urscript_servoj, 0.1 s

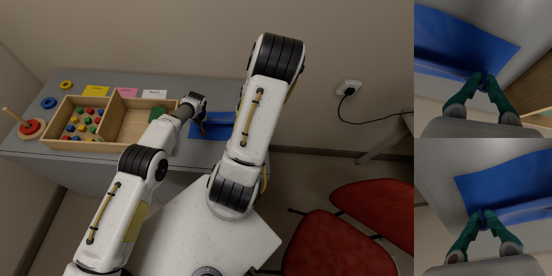R joints 62 35 8 117 -7 22 -10, 285 -487 66, 8 -6 -99, 63 78 0, 4. L joints -54 75 8 40 -14 49 25, 404 -338 65, 19 -19 -96, 63 78 -3, 4. Torso joints 670. Camera -6 -47 757, 40 -33 -86, -64 -77 0
servoj([1.0799, 0.6180, 0.1364, 2.0458, -0.1222, 0.3818, -0.1772]) # right
rq_move(241) # right
servoj([-0.9480, 1.3143, 0.1444, 0.7069, -0.2522, 0.8627, 0.4301]) # left
rq_move(241) # left
set_torso([0.670])

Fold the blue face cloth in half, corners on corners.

servoj([1.0782, 0.6203, 0.1337, 2.0515, -0.1240, 0.3749, -0.1771]) # right
rq_move(255) # right
servoj([-0.9461, 1.3124, 0.1466, 0.7139, -0.2499, 0.8694, 0.4287]) # left
rq_move(255) # left
